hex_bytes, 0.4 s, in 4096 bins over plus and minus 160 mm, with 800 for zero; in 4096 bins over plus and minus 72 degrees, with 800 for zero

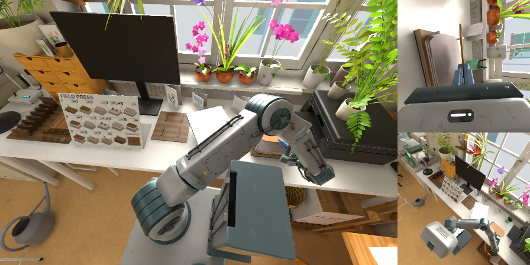R 403 629 422, -15 43 89, 4 -90 44, 3. Base. Head -80 53. Camera 775, 0 79 61, 100 0 0

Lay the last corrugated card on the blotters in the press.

7BB75791C800800800FFF800800800800800
